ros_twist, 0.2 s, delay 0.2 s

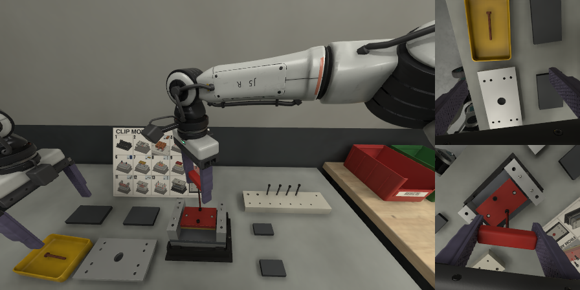R 442 50 222, 0 0 -100, 80 60 0, 75. L 396 399 175, 0 0 -100, 100 -3 0, 128. Base. Camera 160 -1 526, 86 -1 -51, -1 -100 0

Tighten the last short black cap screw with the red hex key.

right_twist: {linear: {x: -0.015, y: 0.000, z: 0.068}, angular: {x: 0.00, y: 0.00, z: 0.72}}
right_gripper: {position: 0.065}
left_twist: {linear: {x: 0.000, y: 0.000, z: 0.000}, angular: {x: 0.00, y: 0.00, z: 0.00}}
left_gripper: {position: 0.128}
cmd_vel: {linear: {x: 0.000, y: 0.000}, angular: {z: 0.00}}
